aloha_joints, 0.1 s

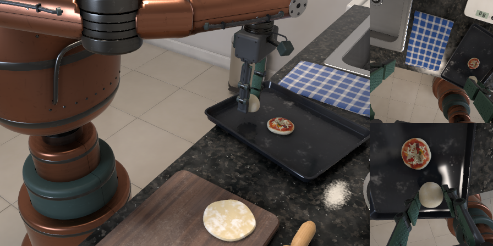R joints 97 7 -77 55 -88 86 -113, 529 197 60, -1 -1 -100, 0 -100 1, 48. L joints 118 11 101 78 72 103 112, 631 454 319, 0 0 -100, 0 -100 0, 138. Torso joints 372. Camera 895 -557 585, -49 65 -59, 80 60 -1
[2.058, 0.194, 1.769, 1.368, 1.248, 1.793, 1.963, 1.00, 1.690, 0.117, -1.346, 0.966, -1.532, 1.508, -1.964, 0.35, 0.372]

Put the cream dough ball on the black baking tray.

[2.058, 0.194, 1.769, 1.367, 1.248, 1.793, 1.964, 1.00, 1.688, 0.048, -1.355, 0.887, -1.544, 1.483, -1.977, 0.35, 0.372]
